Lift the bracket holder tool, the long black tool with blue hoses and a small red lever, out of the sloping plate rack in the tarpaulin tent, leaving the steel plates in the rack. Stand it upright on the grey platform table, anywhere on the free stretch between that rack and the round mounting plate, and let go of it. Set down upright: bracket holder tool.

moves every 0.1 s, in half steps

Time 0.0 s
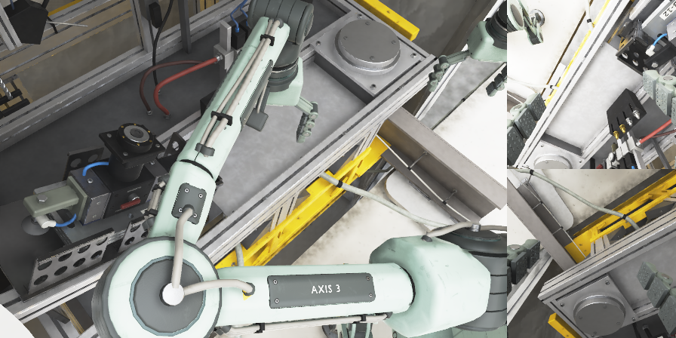C560 R621663395500600500400500505116e695586357 L513642348500600500400500504116e486582267

L500500500500500500471
L498502501502506501500
L496504499505516503500
L493506498508526506500
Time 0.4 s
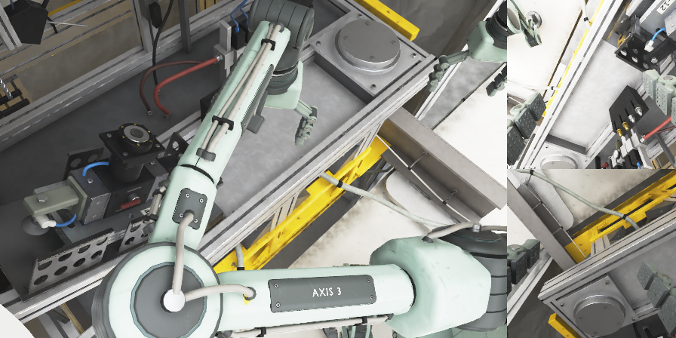C560 R621663395500600500400500505116e695586357 L512643348499600503401498513114e486582266

L489508499513536509500
L485510500516546512500
L482510501516554514500
L481514499516556514500
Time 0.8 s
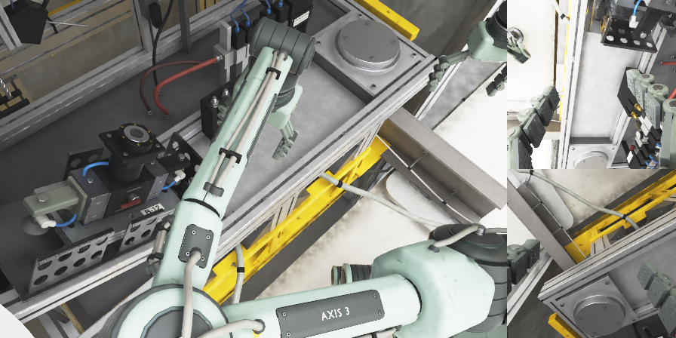C560 R621663395500600500400500505116e695586357 L509645348493598516413486547087e488581258

L481516499516556514500
L481516499515556517500
L479516500513556517500
L479520500512556520500
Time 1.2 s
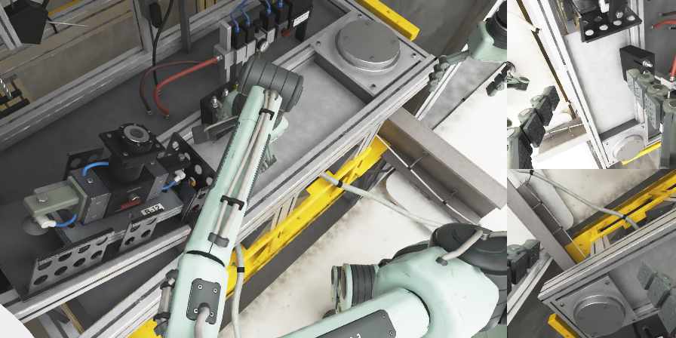C560 R621663395500600500400500505116e695586357 L505649348491595529438472573087e491582247

L477522500510556522500
L476526503509554524500
L470528504510552526500
L468532505507550531500
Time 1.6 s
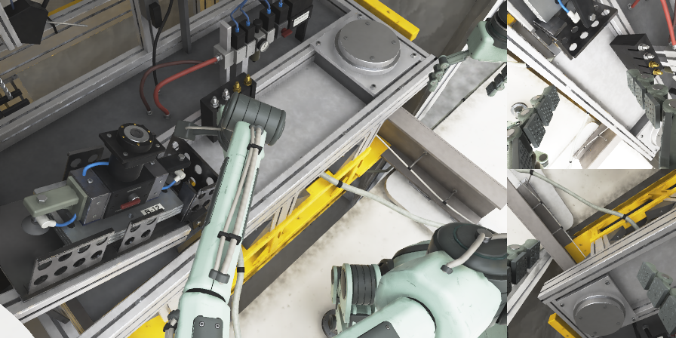C560 R621663395500600500400500505116e695586357 L498656348488590542485457589087e494583241

L464534506503546539500
L463540508496536545500e490500522
L462542511491524550500
L462536513487514556500
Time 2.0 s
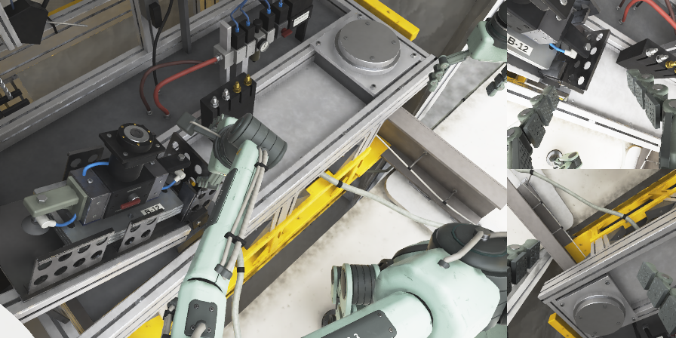C560 R621663395500600500400500505116e695586357 L490664350468584543522463590087e492583245

L467528509483504559500
L471520506484498561500
L474512503486496560500e460550594
L476506496488498560500e469556590
